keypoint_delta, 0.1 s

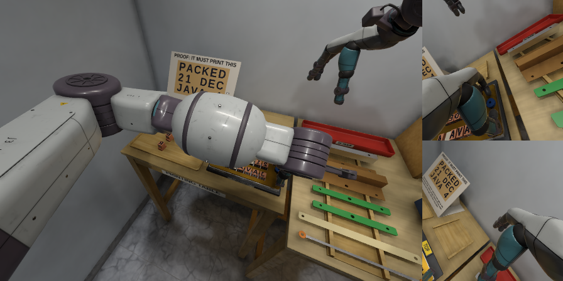R 343 236 459, 0 100 0, -5 0 100, 119, tips 21 -14 152, 30 130 154, 6 130 154. L 221 460 307, 0 100 0, -24 0 -97, 24, tips 24 -27 133, 25 -89 135, 9 -55 93. Base. Head -3 46. Camera 490, 0 72 70, 100 0 0

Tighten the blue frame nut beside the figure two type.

Rt500500500i500500500m500500500 L500500500501499496500499505t500501500i501500500m500500500 B500500500
